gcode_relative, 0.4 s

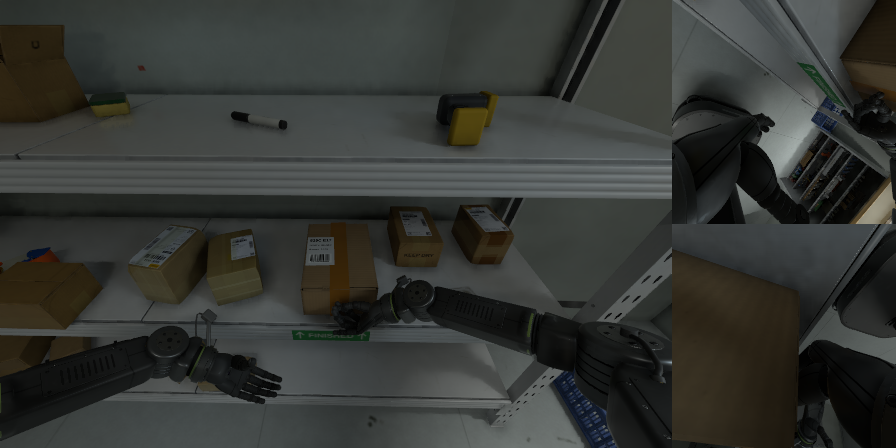R 538 -4 725, 35 93 9, -30 20 -93, 0, tips 11 46 99, 18 37 104, 2 41 104, -10 42 102, -23 87 87. L 381 127 724, -21 -97 14, -15 17 97, 81, tips 13 31 89, 18 -110 90, 4 -111 91, -10 -111 88, -26 -106 69. Base. Head 0 37. Camera 140 1 1273, 80 0 -60, 0 -100 0

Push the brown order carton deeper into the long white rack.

T1 G91 G1 X9.2 Y0.1 Z0.0 A0.0 B0.0 C0.0 S0.6
T1 M100 (little) 0.1 -3.1 1.0
T2 G91 G1 X-0.2 Y0.3 Z0.3
